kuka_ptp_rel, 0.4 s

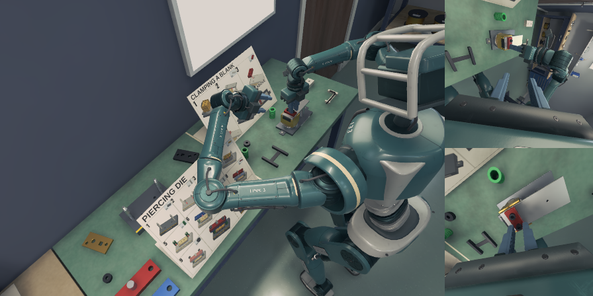R joints 98 23 -97 94 -83 86 -107, 459 -60 937, -1 -1 -100, -5 -100 1, 17. L joints 92 63 -75 109 -46 65 -136, 421 128 1107, 1 -82 -57, 0 -57 82, 41. Torso joints 357. Base. Camera -170 618 1814, 57 -28 -77, -56 -82 -12

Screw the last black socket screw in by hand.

R: PTP_REL {A1 -1.24, A2 0.10, A3 0.91, A4 0.18, A5 -1.28, A6 0.41, A7 -42.90}
